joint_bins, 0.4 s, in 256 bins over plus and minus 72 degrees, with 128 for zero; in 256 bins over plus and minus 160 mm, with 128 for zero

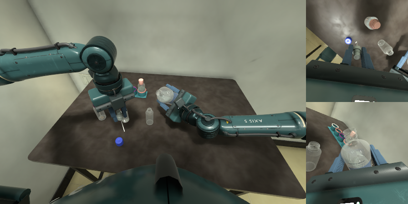R joints 77 42 -107 123 -29 -47 -123, 488 -8 111, 77 62 -11, 48 -46 74, 64. L joints 93 45 -84 125 96 -95 118, 353 142 123, 0 0 -100, 61 -79 0, 22. Torso joints 268. Base. Head 5 45. Camera 111 7 441, 70 6 -71, 9 -100 0

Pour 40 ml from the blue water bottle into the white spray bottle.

127 124 124 126 122 124 119 126 128 128 128 128 128 128 128 1 128 128 128 128 128 128
